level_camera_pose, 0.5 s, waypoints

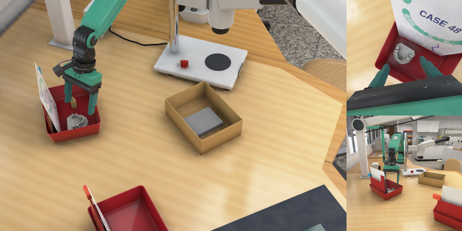R -298 1058 1012, -19 94 -28, -83 0 56, 82. Camera 2024, -1 74 67, 100 1 0
R426765503481594472417500556082

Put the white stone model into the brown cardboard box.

R422778498481594471417500556082
